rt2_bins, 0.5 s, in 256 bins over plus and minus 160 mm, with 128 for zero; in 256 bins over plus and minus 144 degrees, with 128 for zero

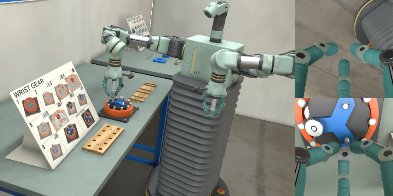R 468 -319 97, 0 0 -100, 95 -33 0, 19, tips 0 -16 146, 16 9 146, -16 9 146. L 410 166 141, 0 0 -100, -16 -99 0, 21, tips 0 18 146, 16 -9 147, -16 -9 147. Base. Camera 1569 496 676, -80 -45 -39, -53 84 11

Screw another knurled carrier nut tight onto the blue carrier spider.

0 128 129 127 128 128 128 247 128 128 128 128 128 128 129 129 128 128 128 128 128 128 128 218 128 128 128 128 128 128 128 128 128 128 128 128
